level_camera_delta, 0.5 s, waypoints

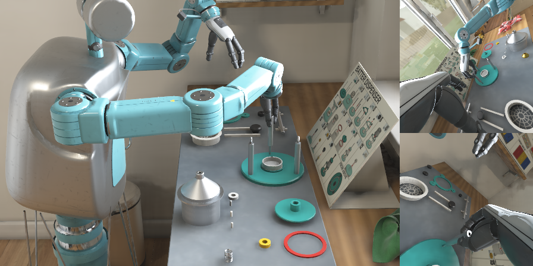R 189 726 1526, 4 100 -1, 28 0 96, 8, tips 15 36 125, 21 60 125, 4 59 125. L 56 594 1700, 0 100 -1, -75 1 66, 96, tips 15 12 123, 21 -106 124, 4 -106 125. Base. Camera 865, -1 45 89, 100 3 0

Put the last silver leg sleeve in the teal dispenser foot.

R500532500500500500492t500504499i500498500m500497499 L500500500 B500500500
